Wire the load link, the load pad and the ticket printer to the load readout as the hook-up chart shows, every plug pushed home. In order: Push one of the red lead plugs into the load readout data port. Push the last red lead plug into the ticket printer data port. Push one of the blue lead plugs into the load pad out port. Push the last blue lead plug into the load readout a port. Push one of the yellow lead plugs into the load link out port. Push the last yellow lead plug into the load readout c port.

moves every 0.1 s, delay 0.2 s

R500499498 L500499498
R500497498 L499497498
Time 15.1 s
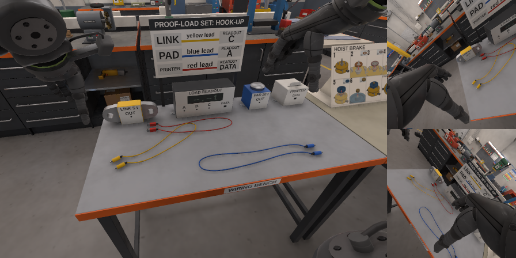C538 R543534331500600500451500587080t513490603i518589604m503589605r489590602l476588586e611524274 L443551330500600500549500413081t513510603i518411604m503410605r489410602l476412586e407513249 E471538

R500492498e500493501 L499493499e500494501
R499485498e500485501 L499485499e500486501
R499477498e500477501 L500477499e500477501
R499470498e499471500 L500470498e501472500
R500465498e498468500 L500466498e502470500
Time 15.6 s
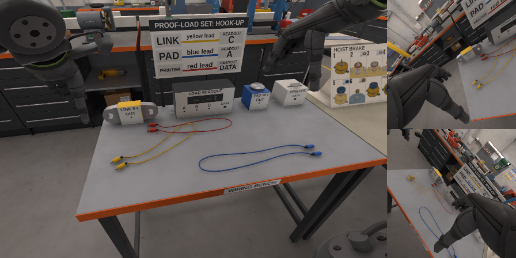C539 R543534331500600500451500587080t513490603i518589604m503589605r489590602l476588586e611524274 L443550330500600500549500413081t513510603i518411604m503410605r489410602l476412586e407513249 E471538

R500466499e498469500 L500467498e501471500
R500469499e499470501 L500469498e501472500
R499471499e500472501 L500471498e500473501
R499472498e500472501 L499471498e500472501
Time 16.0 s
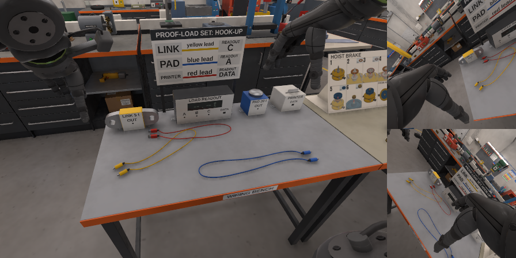C538 R543533331500600500451500587080t513490603i518589604m503589605r489590602l476588586e610523273 L443549330500600500549500413081t513510603i518411604m503410605r489410602l476412586e407512249 E471538

R499470498e500471500 L499470498e500472500
R499471498e500472500 L499471498e500472500
R500472498e500473500 L500472498e500473501
R500472498e500473501 L500472498e500473501
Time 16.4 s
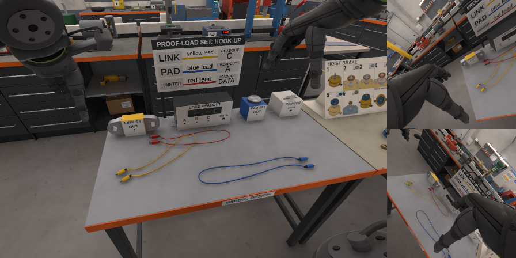C538 R543533331500600500451500587080t513490603i518589604m503589605r489590602l476588586e610523273 L443549329500600500549500413081t513510603i518411604m503410605r489410602l476412586e407512249 E471538

R500472498e500472501 L500472499e500472501
R499472498e500472501 L499472499e500472501
R499476498e501474501 L499476498e499473501
R499483498e501481501 L499483498e499479501
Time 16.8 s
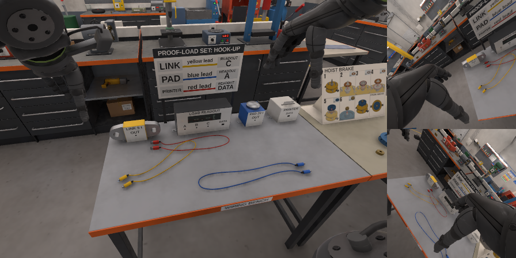C538 R543533331500600500451500587080t513490603i518589604m503589605r489590602l476588586e610523273 L443549330500600500549500413081t513510603i518411604m503410605r489410602l476412586e407512249 E471538

hold
hold
hold
hold
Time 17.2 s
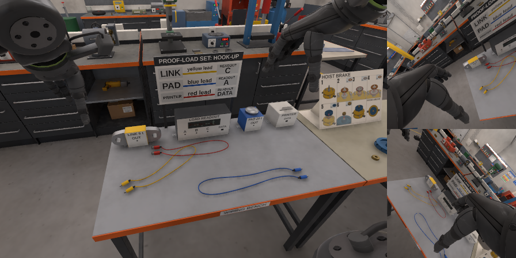C538 R543535331500600500451500587080t513490603i518589604m503589605r489590602l476588586e611524274 L443551330500600500549500413081t513510603i518411604m503410605r489410602l476412586e407513249 E471538

hold
hold
Lm500503500
Li498500500m500520498r500513501l500504502
Li496500500m501543484r500537494l502524506
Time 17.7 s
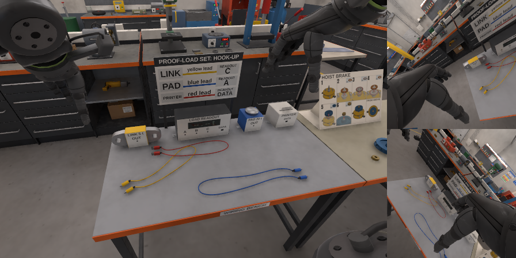C538 R543535331500600500451500587080t513490603i518589604m503589605r489590602l476588586e611524274 L443551330500600500549500413081t513510603i518411604m503411605r489410602l476412586e407513249 E471538

Li496500500m502546463r502552471l505549493
Li497500500m501529463r502540456l506549469
Lm501510477l504527462
Lr501503484l501506472
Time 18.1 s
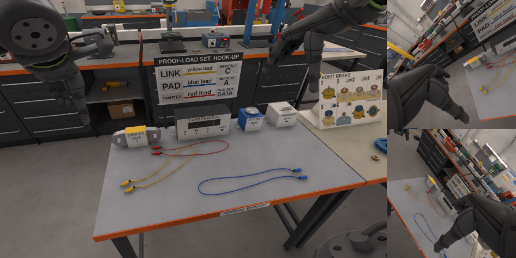C538 R543535331500600500451500587080t513490603i518589604m503589605r489590602l476588586e611524274 L443551330500600500549500413063t513510603i514411604m504459579r490458585l479452587e407513249 E471538

Lm500501496l500500491
Lr500500496l500500496
Rm500497500
Ri498500500m500480498r500487501l500496502
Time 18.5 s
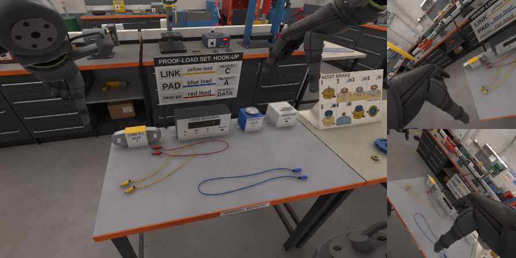C538 R543535331500600500451500587080t513490603i518589604m503589605r489590602l476588586e611524274 L443551330500600500549500413061t513511603i513411604m505463564r492467559l482468552e407513249 E471538

Ri496500500m501457483r500463494l502476506
Ri496500500m502454463r502448471l505451493
Ri497500500m501471463r502460456l506451469
Rm501490478r502484464l504473462
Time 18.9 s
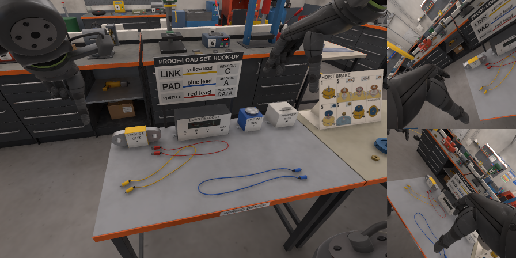C538 R543535331500600500451500587070t513490603i515589604m504556596r489563600l477572591e611524274 L443551330500600500549500413061t513511603i513411604m505463563r492466556l482467550e407513249 E471538

Rr501497484l501494472
Rm500499496l500500491
Rr500499496l500500496 Lt500498500i500501500
L497501496502500498500t500493501i500507501
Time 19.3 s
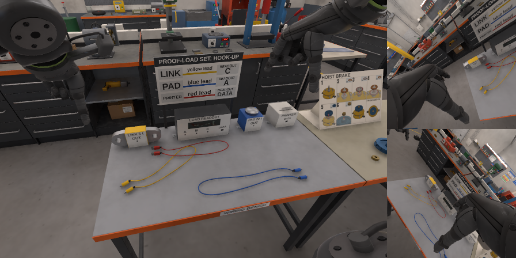C538 R543534331500600500451500587061t513489603i513589604m505537566r492534559l482533553e611524274 L443551330500600500549500413061t513511603i513411604m505463563r492466556l482467550e407513249 E471538

L493504492504500496500t500488501i500512501e488500488
L486513487507501493500t500485501i500515501e477504478
L480523482510501490500t500487500i500514500e465514472
L476537478512502487500t500488500i500513500e456527467
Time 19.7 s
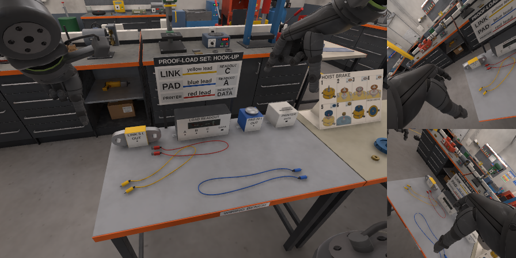C539 R543535331500600499451500587061t513489603i513589604m505537563r492533556l482533551e611524273 L442551329502600503549501413047t513501604i513421605m505463563r492466556l482467550e405513248 E471538

L474548477513502486500t500487500i500512500
L475558478513502486500t500488500i500512500
L477563479512502486500t500491500i500505500
L481565480511502487500t500498500i500504500
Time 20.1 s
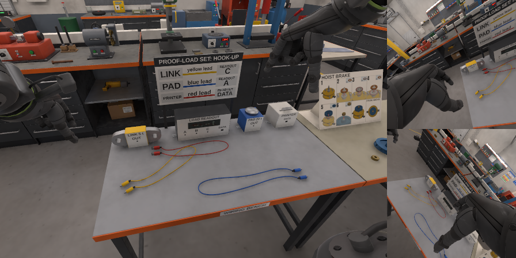C538 R543535331500600500451500587061t513489603i513589604m505537563r492533556l482533551e611524274 L435563323515598516548507413023t513485605i513438605m505463563r492466556l482467550e393519238 E471538

L483565481510502488500t500497500e472550470
L485566482510501489500t500494498i500508498m500500499r500500499l501500499e477550471
L485568484509501490500t500499500i500501500e482552474
L486568486509501490500t500494499i500506499e487553477
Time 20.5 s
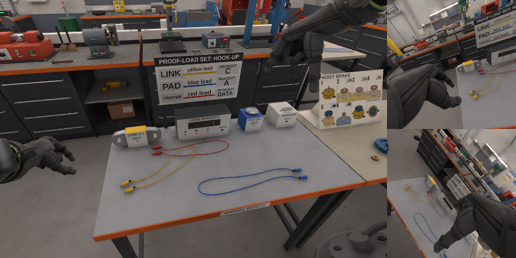C538 R543535331500600500451500587061t513489603i513589604m505537563r492533556l482533551e611524274 L429584318529592527548511413014t513479605i513443605m505463563r492466556l482467550e381536228 E471538

L486567487509501491500t501485496i502514496m500500498r500500498l500500498
L487567488508501491500t500501500i500498500m500500501r500500501l500500501
L488565489508501492500r500500501l500500501
L490561490506501493500
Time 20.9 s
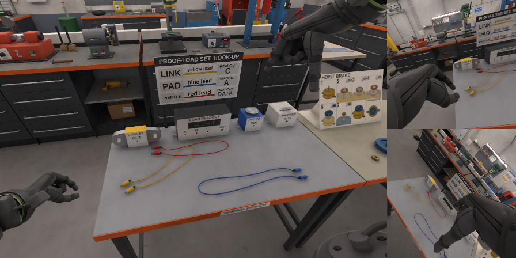C538 R543534331500600500451500587061t513489603i513589604m505537563r492533556l482533551e611524274 L425605314539585536548515413000t513469602i514454603m505464561r492467554l482467549e376552220 E471538

L493554491505501495500i499496501
L496542493504501496500e504531492
L497531495e503521494
L498518496502500498500
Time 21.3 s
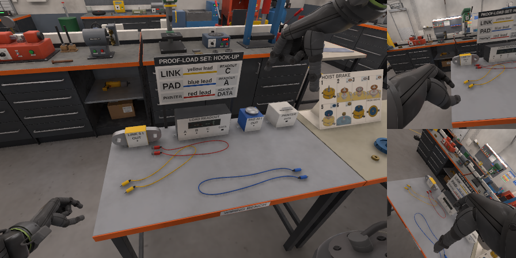C538 R543534331500600500451500587061t513489603i513589604m505537563r492533556l482533551e611524274 L422624312546579541548517414011t513477604i513444605m505464563r492467556l482467550e376568214 E471538

hold
L500503498
hold
hold
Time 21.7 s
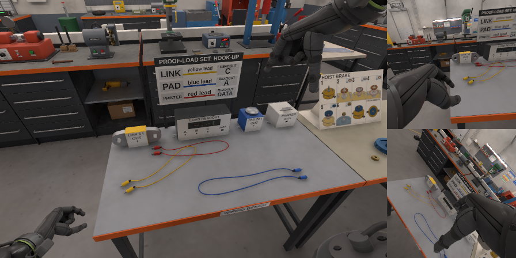C538 R543534331500600500451500587061t513489603i513589604m505537563r492533556l482533551e611524274 L422631311548577542548517414012t513478604i513444605m505464563r492467556l482467550e377574213 E471538

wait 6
R498500499498501503500 L500499499
R494503500495503508500
R488506501490505515500
R482508503483508523500
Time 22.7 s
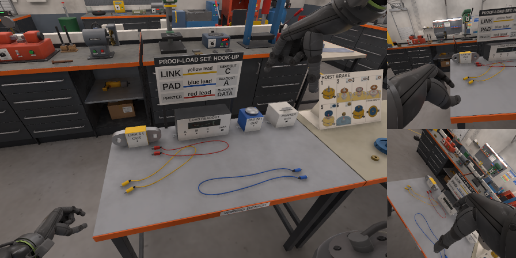C538 R543535331499600499451501587061t513489603i513589604m505537563r492533556l482533551e611524274 L422631311548577542548517414012t513478604i513444605m505464563r492467556l482467550e377574213 E471538

R475510504475512531500e502517517
R469509506467516537500 L501499499
R464507508458520543500
R461504512448523547500
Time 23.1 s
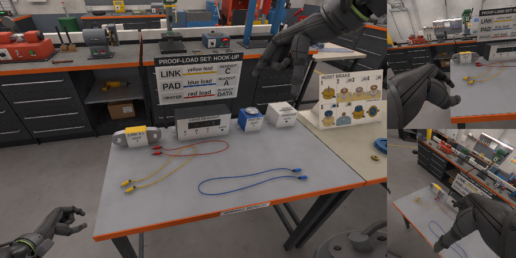C538 R536537332472594480459507591061t513489603i513589604m505536563r492533556l482533550e612528278 L422631311547577542548517414012t513478604i513444605m505464563r492467556l482467550e377574213 E471538

R459501518437526549500e497538534
R459499527426528549500e494543537
R461501537414528548500e490547539
R462506547403527545500
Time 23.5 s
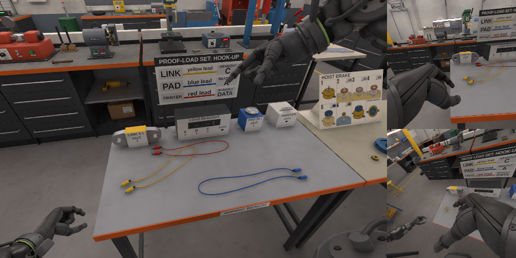C538 R521537335425545451470543585061t513489603i513589604m505537563r492533556l482533550e612537287 L422631311547577542548517414012t513478604i513444605m505464563r492467556l482467550e377574213 E471538

R464517558393524542500
R463533565384520537500e476553538
R460554568376516534500e470554536
R454576564371510530500e465555533
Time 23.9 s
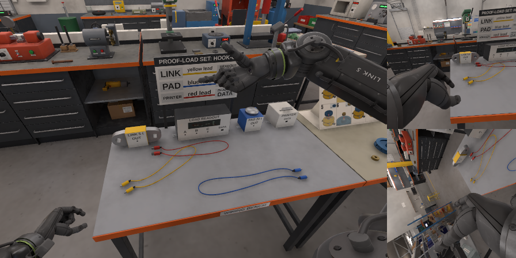C538 R508537351413457478453586519061t513489603i513589604m505536563r492533556l482533550e607553299 L422631311547577542548517414012t513478604i513444605m505464563r492467556l482467550e377574212 E471538

R447597554368506527500e459555531
R439614538367502524500e455552528
R433621518370501521500
R429619499376501517500
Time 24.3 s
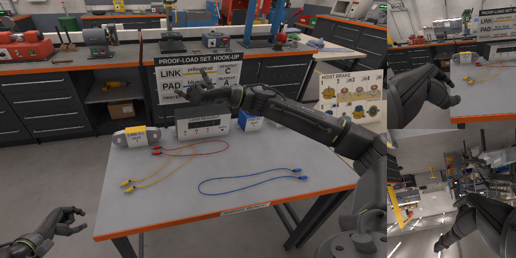C539 R495560374431461561428522434061t513489603i513589604m505536563r492533556l482533550e597570310 L422631311547577542548517414012t513478604i513444605m505464563r492467556l482467550e377574212 E471538

R429606483385503512500
R432590473395506507500
R438573468406510502500
R446559466417513498500e456504518
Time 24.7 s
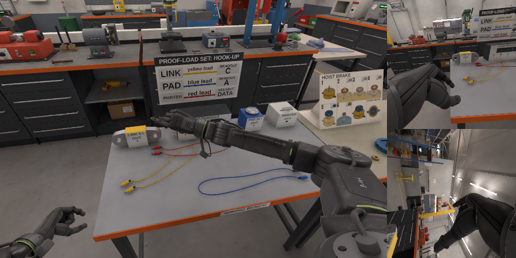C539 R473600376432543559433431473061t513489603i513589604m505537563r492533556l482533550e582584317 L422631311547577542548517414012t513478604i513444605m505464563r492467556l482467550e377574212 E471538

R454549466427515495500e458498517
R462541468436517493500e461493516
R470534471445518492500e464491515
R477529474454518491500e469490512
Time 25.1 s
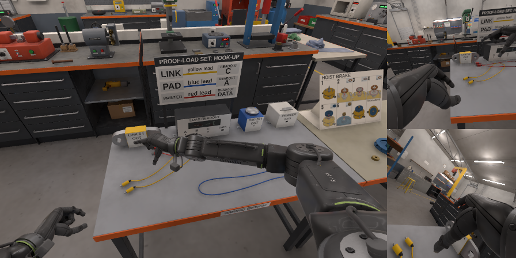C539 R455621364438578508434442547061t513489603i513589604m505537563r492533556l482533550e568587323 L422631311547577542548517414012t513478604i513444605m505464563r492467556l482467550e377574212 E471538

R483524477463517490500e473490510
R488519481471515491500e477491508
R492515485478513492500e481492506
R496510490485510494500e486494504
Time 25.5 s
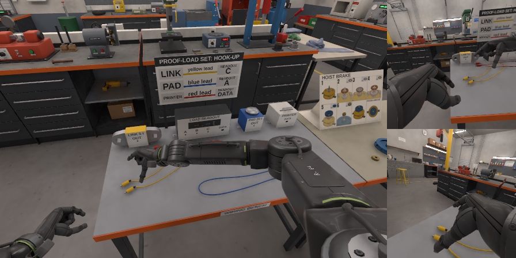C539 R448631355444580478443482580061t513489603i513589604m505537563r492533556l482533550e558585327 L422631311547577542548517414012t513478604i513444605m505464563r492467556l482467550e378574212 E471538

R498505493491506496500
hold
hold
hold
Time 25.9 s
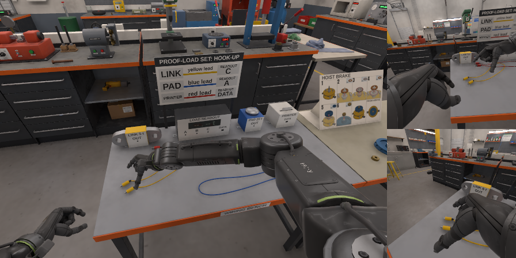C538 R446635352446579470451499587061t513489603i513589604m505537563r492533556l482533550e553583328 L422631311548577542548517414012t513478604i513444605m505464563r492467556l482467550e378574212 E471538

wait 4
R501499498
hold
hold
R501499499
hold
hold
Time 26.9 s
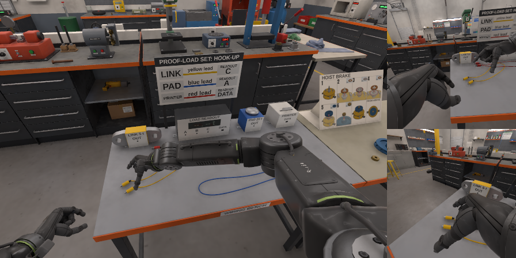C538 R446635351447579470451500587061t513489603i513589604m505536563r492533556l482533550e553583328 L422631311548577542548517414012t513478604i513444605m505464563r492467556l482467550e378574212 E471538

B501500499
B507501494
B517501487
B528502479
B536502472
B543502466
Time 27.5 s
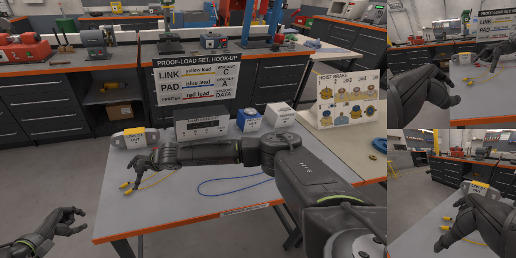C538 R446634352446579470451500587061t513489603i513589604m505537563r492533556l482533550e552583330 L422631311547577543548518414012t513478604i513444605m505464563r492467556l482467550e377574214 E471538

B549502462
B552502459
B553502458
B552502460
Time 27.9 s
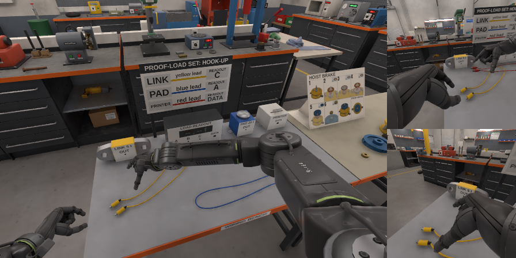C538 R446635352447579470451500587061t513489603i513589604m505537563r492533556l482533550e553583329 L422631311548577542548517414012t513478604i513444605m505464563r492467556l482467550e378574213 E471538

B549503462
B543502466
B536502472
L502498497 B527502479
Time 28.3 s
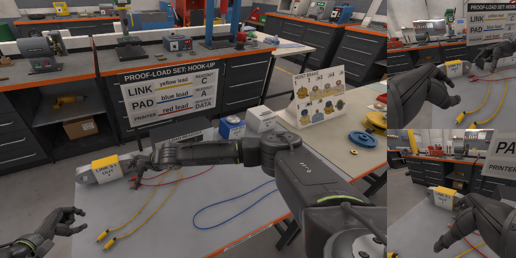C539 R446635351447579470451500587061t513489603i513589604m505537563r492533556l482533550e553583328 L422631310548577542548517414012t513478604i513444605m505464563r492467556l482467550e378574212 E471538

B518501486
hold
hold
hold
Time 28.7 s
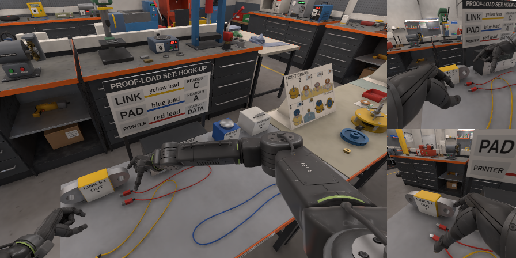C539 R447635350447579470451500587061t513489603i513589604m505537563r492533556l482533550e554583327 L423631310548577542548517414012t513478604i513444605m505464563r492467556l482467550e378574210 E471538

hold
hold
hold
hold
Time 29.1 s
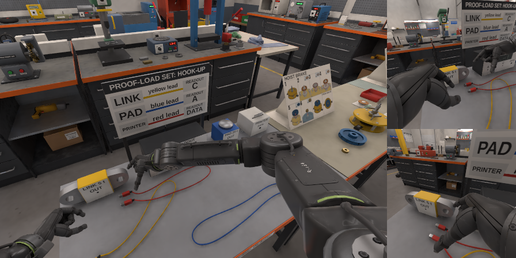C538 R446634351446579470451500587061t513489603i513589604m505537563r492533556l482533550e553583329 L422631311547577542548518414012t513478604i513444605m505464563r492467556l482467550e377574212 E471538

hold
hold
R502509497t500505501i500495501
R503519497500501500500t500511501i500490501
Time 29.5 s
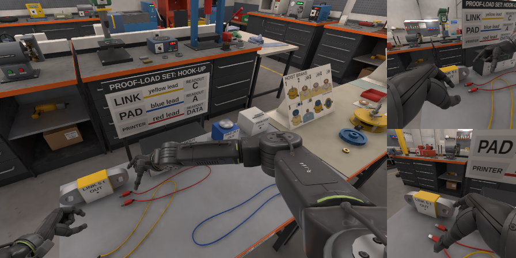C539 R446635351447579470451500587061t513489603i513589604m505537563r492533556l482533550e553583328 L422631310548577542548517414012t513478604i513444605m505464563r492467556l482467550e378574212 E471538

R504529496500502500500t500512501i500487501
R504532495t500513500i500487500
R503529496500502500500t500512500i500487500
R503522497500502500500t500512500i500487500
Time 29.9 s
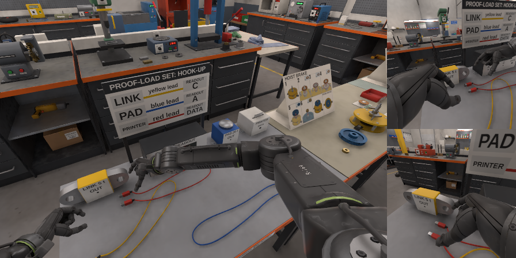C538 R447639351446579470452500588046t513499605i513579605m505537563r492533556l482533550e553586327 L422631311548577542548517414012t513478604i513444605m505464563r492467556l482467550e378574212 E471538

R501513498t500512500i500488500
Rt500510500i500490500
Rt500508500i500495500
Rt500502500i500497500
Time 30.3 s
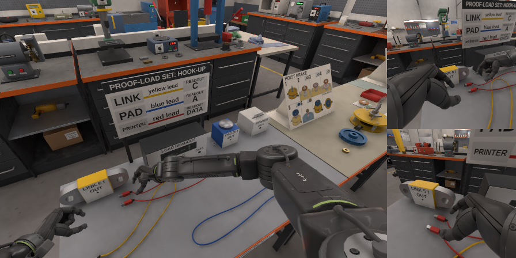C538 R447648350446579471454501589023t513514605i513563605m505536563r492533556l482533550e552591325 L422631311548577542548517414012t513478604i513444605m505464563r492467556l482467550e377574212 E471538

Rt500503500
Rt501508498i501490498m500500499r500500499l501500499
Rt500502500i500499500m501500500r500501500
Rt500507498i500493498m500500499r500500499
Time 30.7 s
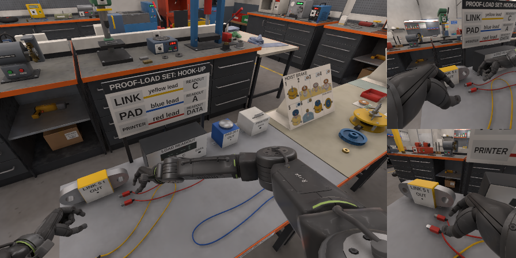C538 R447648350446579471454500589014t513520605i513557605m505536563r492533556l482533550e552592325 L422631311548577542548517414012t513478604i513444605m505464563r492467556l482467550e378574212 E471538

Rt499498501i499504501m500500501r500500501
hold
R495503497
R486509495
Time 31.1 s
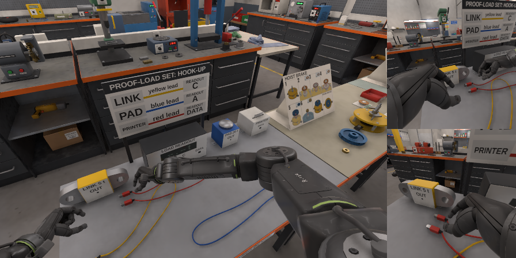C538 R447648350446579471454500589005t513526604i513552604m505536562r492534555l482533550e552592325 L422631311548577542548517414012t513478604i513444605m505464563r492467556l482467550e378574212 E471538

R477517495m500500499
R473525500501500501500
R475529506
R481529510
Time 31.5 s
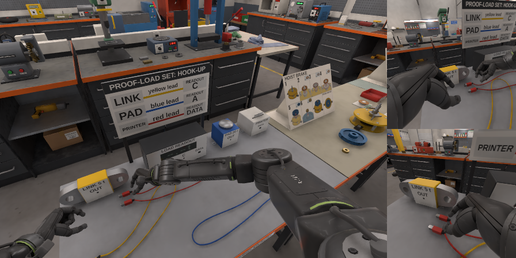C538 R444651349446579471454501589011t512523605i513556605m505536563r492533556l483533550e548594324 L422631311547577542548517414012t513478604i513444605m505464563r492467556l482467550e377574212 E471538

R488525511
R493518510500501500500
R497512507
hold
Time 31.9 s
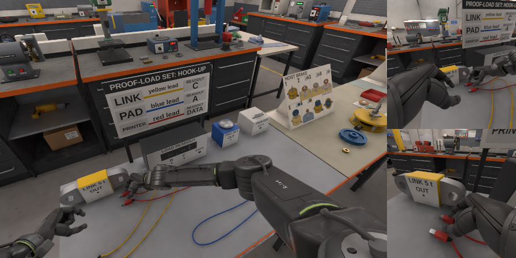C538 R437660351445578471453500588011t512523605i513556605m505536562r492533556l483533550e538597322 L422631311548577542548517414012t513478604i513444605m505464563r492467556l482467550e378574212 E471538

hold
hold
R501500499
hold
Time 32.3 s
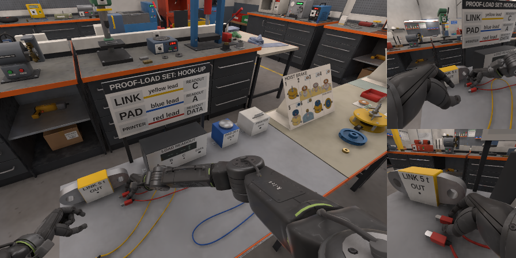C538 R435663354445578471454500589011t513522605i513556605m505536562r492533556l483533550e534597321 L422631311548577542548517414012t513478604i513444605m505464563r492467556l482467550e378574212 E471538

Rt499500499
hold
Rt498501499
hold
Rt499502500i500497500
R501499498t500503501i500495500
R501499497
Rt500504500i501494500
Rt500505500i501495500
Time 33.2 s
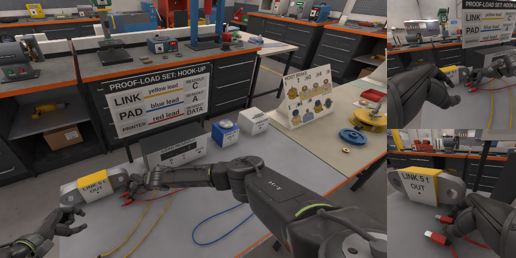C538 R435663354445579472454500589009t513524604i513553606m505536562r492533556l483533550e534597321 L422631311548577542548517414012t513478604i513444605m505464563r492467556l482467550e378574212 E471538

Rt499505500i500494500
Rt499502499i500497499
Rt500506498i501493497m500500499r500500498
R502499498t501510497i502490496m500500497l500500498
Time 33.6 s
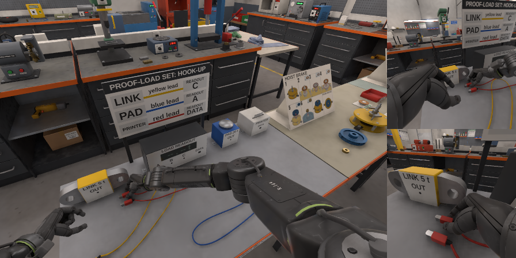C538 R435663353445579471454500589003t513527605i513549606m505536562r492533556l483533550e534598321 L422631311548577542548517414012t513478604i513444605m505464563r492467556l482467550e378574212 E471538

R503495497500501500500t500507498i501494498r500500497e502496503
R504490495498502500500t500505499i500496499m500500497l500500498e506496503
R504486494495505500500m500500497r500500498l500500498
R506485493490508500500i501495498r500500498
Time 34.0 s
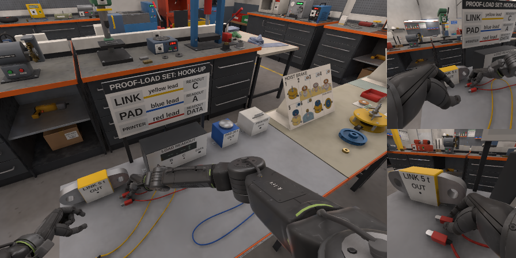C538 R436663353445579472454500589002t513527605i514548605m505536560r492533554l482533548e535598321 L422631311548577542548517414012t513478604i513444605m505464563r492467556l482467550e378574212 E471538

R508484491487512500500r500501498l500501499
R510484489484514500500l500501499
R513484488482516500500t501506498
R515484488481516500500t501507498i501494498m500500499r500501499
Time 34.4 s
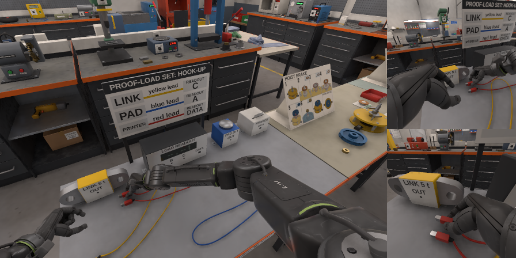C538 R437658351443576469461508592003t513527605i513548605m505537557r492534551l482533546e539597322 L422631311548577542548517414012t513478604i513444605m505464563r492467556l482467550e378574212 E471538

R517486489480516501500t501508497i501493497m500501498r500501498l500501499
R517486490480516501500t501509497i501491497m500500498l500501498e517497502
R518488490480516502500t501510497i501490497m500500498r500501498e518497501
R519488491480516502500i502490497m500500498
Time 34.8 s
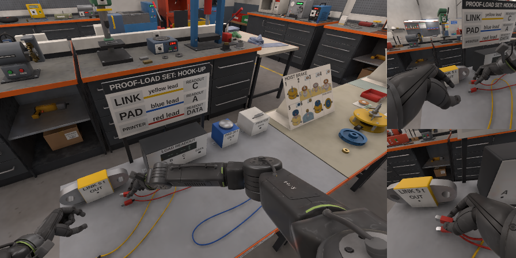C538 R441653347437570465478527594002t513527604i514548605m505537556r492535550l482534545e545598322 L422631311548577542548517414012t513478604i513444605m505464563r492467556l482467550e378574212 E471538

R521490492480516503500r500501498l500500499
R522491494481516503500t502510497
R523492496481516504500
R524493496481516504500
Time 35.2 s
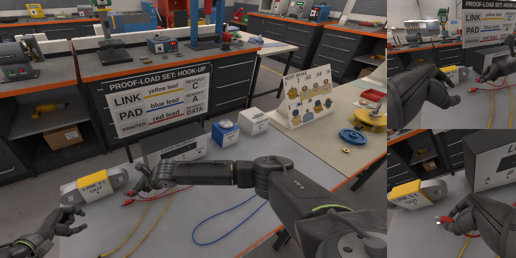C538 R447649344429560463494547588002t513528604i514548605m505537554r492536548l482535544e551597322 L422631311548577542548517414012t513478604i513444605m505464563r492467556l482467550e378574212 E471538

R525493497481516505500
R526493498481516505500t502509497i501491496m500501499
R526494499481516506500t501508498i500492497
R527495500481516507500t501507498i500493498
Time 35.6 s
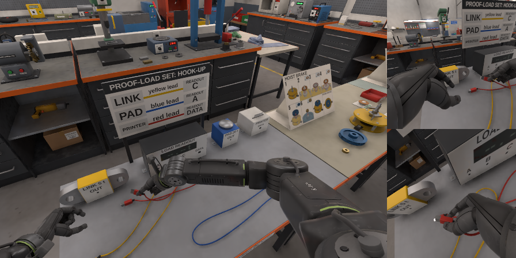C538 R454647343420549465507565576002t513528604i514548605m505537553r492536547l482535543e559597320 L422631311548577542548517414012t513478604i513444605m505464563r492467556l482467550e378574212 E471538

R527495502482516507500t501506498i501495498m500499501r499500501
R527495503482516508500t501504499i501496499m500499502r500499502l501500501
R527495504482516508500m500499503l501499502e524493494
R526495506482516509500r500499502
